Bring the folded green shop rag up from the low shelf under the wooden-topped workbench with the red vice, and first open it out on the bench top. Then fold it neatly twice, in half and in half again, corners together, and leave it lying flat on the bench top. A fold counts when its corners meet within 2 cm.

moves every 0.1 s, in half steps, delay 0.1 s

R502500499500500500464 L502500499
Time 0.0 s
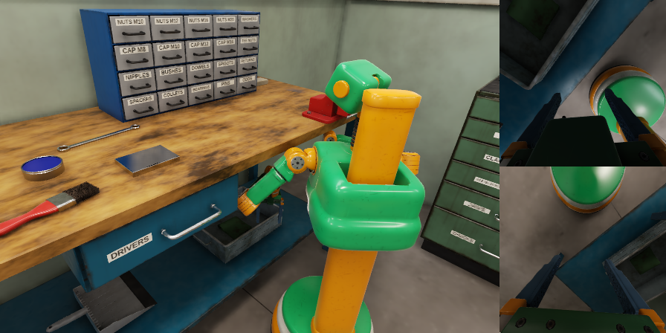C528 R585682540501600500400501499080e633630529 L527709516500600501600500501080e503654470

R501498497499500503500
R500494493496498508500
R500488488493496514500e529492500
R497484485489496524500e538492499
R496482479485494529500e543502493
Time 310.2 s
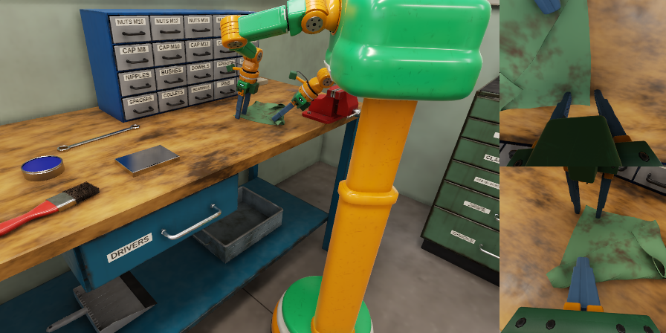C528 R526601529432571518526500597000e615545513 L494600540484598515454506411042e489522487

R502508499 L502508499500500500494
R501506502 L503506501
L505506504501500497487
L507504510
R504506502 L510504515503500498490
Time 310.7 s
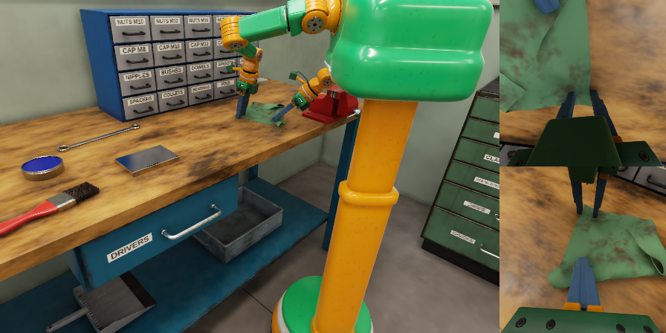C528 R525601528432571519526499597000e615545513 L494600540484598514454505411029e489522487

R504504502 L510504515504500499490
L507504510503500498493
R501506502 L505504511
L504504509502500499496
R504506502 L504504509
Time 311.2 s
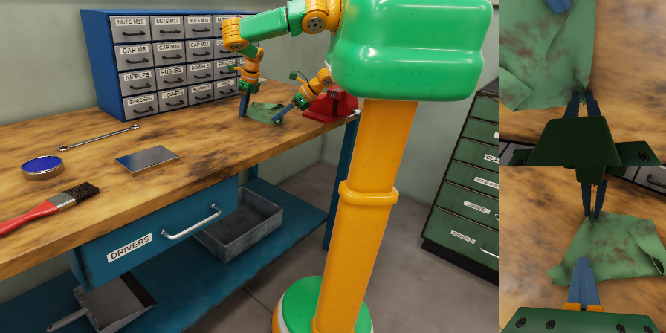C528 R526601528432571518526500597000e615545513 L495600542485598516454508411007e490523488

L504504509502500499495
L504504509
L503504508
hold
L502504503
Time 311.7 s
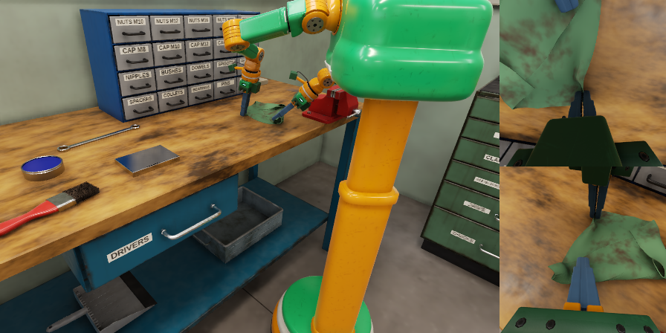C528 R526601528432571518526500597000e615545513 L496600544486598517454509411003e490524489

hold
hold
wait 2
R504504502 L497502502
R506502501 L492502503
R507502500 L485500503
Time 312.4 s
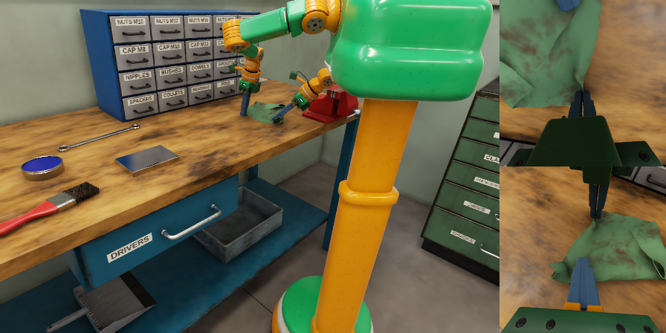C528 R526601529432571518526500597000e615545513 L496600545486598517454509412003e491524489

R508502497 L482500502
R509502496 L481500500
R511502495 L479500502
R511502495 L477500501499500503500
R509502496 L477500501
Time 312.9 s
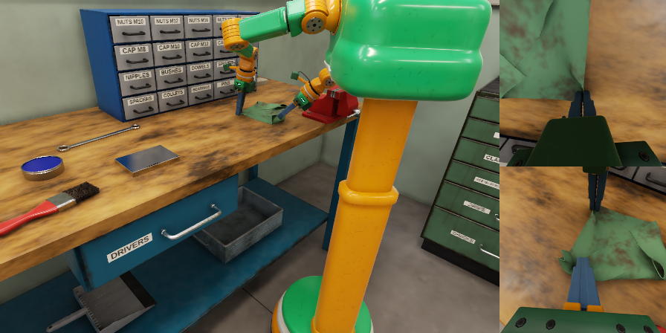C528 R527601528433571518526500596000e617545513 L491600545487598517454509412003e490523489

R509502496 L477500501
R511502495 L478500503
R511502495 L479500502
R509502496 L479502502
R509502496 L481500500
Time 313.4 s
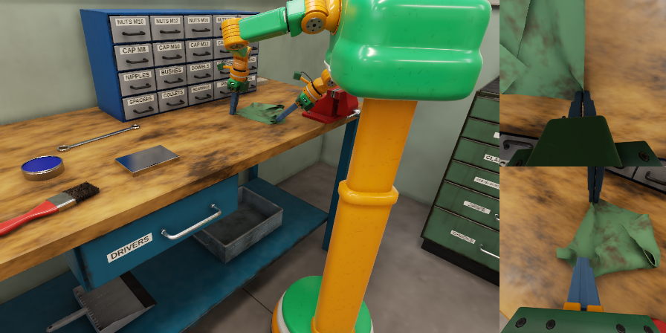C528 R529601527433572518526500597000e619546514 L485600546486598516454508412003e490523489

R509502496 L484500501
L491502501
L497500499
hold
hold
hold
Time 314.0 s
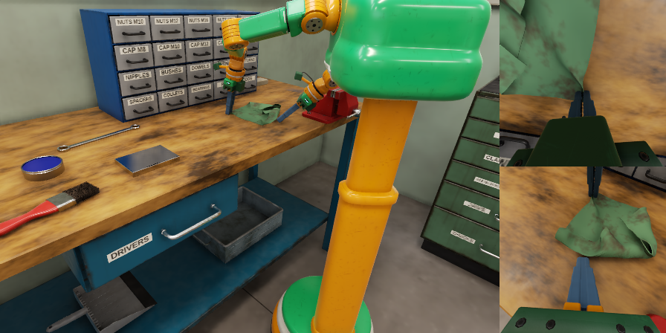C528 R530601527433572518526500596000e620546514 L482600547486598516454508412002e490523489

R507492496 L505492497
R513480491 L510478493496498498500
R521468484 L518458491494496494500
R527460480500500500520 L527440490492494491500
R531458477 L536428486490492488500
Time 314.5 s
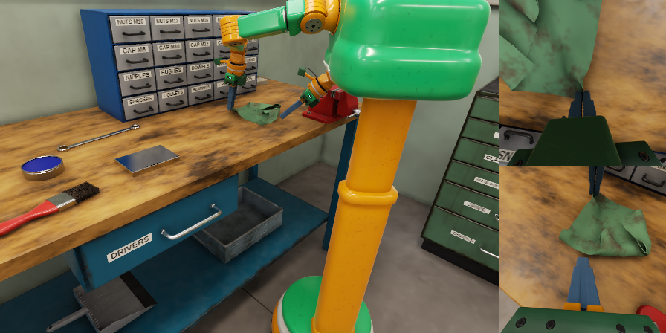C528 R533596525433572518526500596000e623546515 L484594546488598514456507410002e489521489

R535460477500498500500 L544420483489490483500
R537464476 L547416481490488481500
R536466474500496500500 L552412480488488479500
R534468475 L556412480487488477500
R533470478500496500522 L562414478487488477500
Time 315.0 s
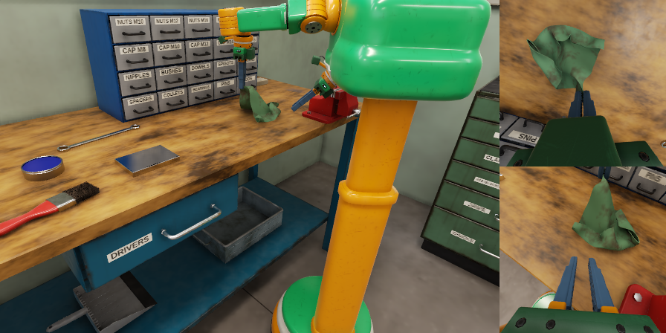C528 R542585519432572517525500597020e632545517 L496571541503600505466505406002e488515488

R528476481497496499500 L567418475488488479500
R522480483497496499500 L573422473490486478500
R518484483497496499500 L580426472489486476500
R515486486496496501500 L581430471489486476500
R512488490 L580436472490486478500
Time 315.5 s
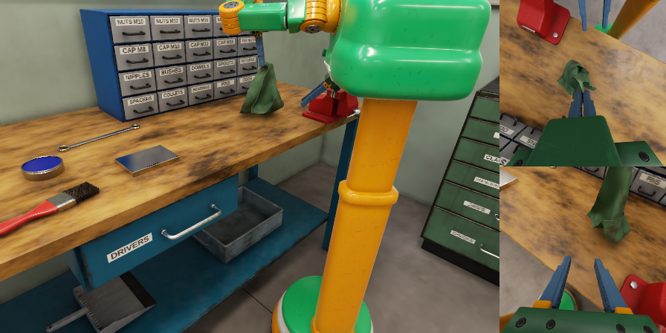C528 R549579515432572514522502598042e638543518 L514550535521598498478503402002e489512491

R511492491498498501500 L580444472491486479500e503486515
R507496496e504490507 L575454472493488483500e501484509
R503498498500498500500e500490507 L569462474496490486500
L553472479497494488500
L536482486499496491500
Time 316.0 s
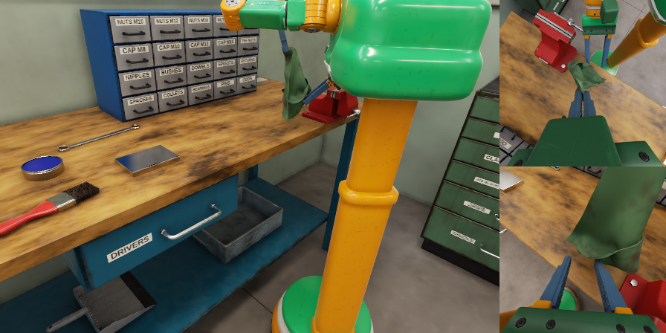C528 R550578514431572511520503598042e640541519 L533538528534594497489501401002e490510495

L519490492
L509496496499498498500
L503500498
hold
hold
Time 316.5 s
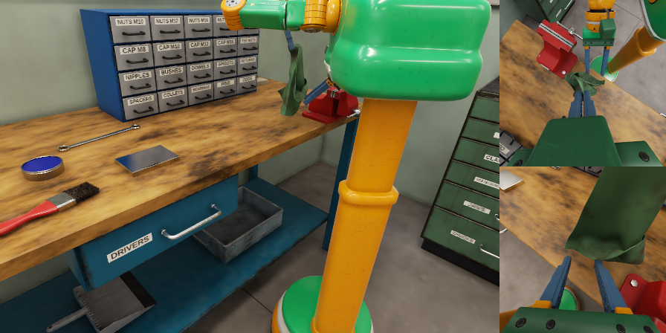C528 R550578514431572511520503598042e640541519 L536536527537593497491500400002e490510495

hold
hold
hold
hold
hold
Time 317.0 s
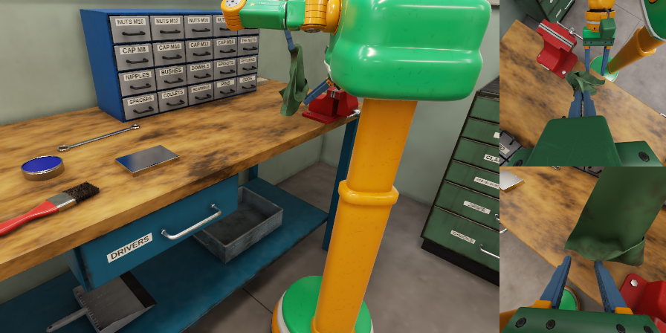C528 R550578514431572511520503598042e640541519 L536536527537593497491500400002e490510495

hold
hold
hold
hold
hold
